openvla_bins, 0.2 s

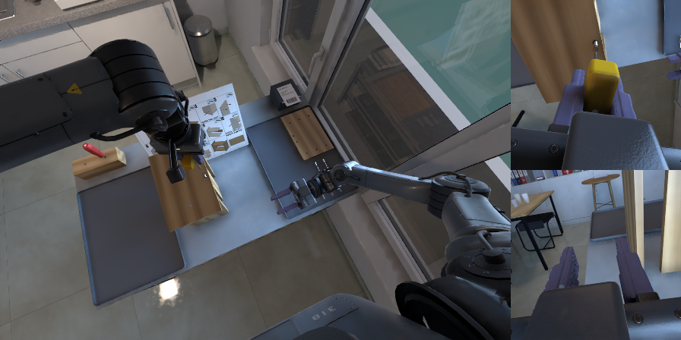R 77 122 766, -92 38 -13, -40 -86 30, 43. L -155 -31 538, 0 32 95, 100 1 0, 26. Base. Camera 963, 0 -33 -94

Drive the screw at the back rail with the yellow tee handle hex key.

99 124 131 128 128 130 116 128 131 132 128 135 148 0 128 128 128
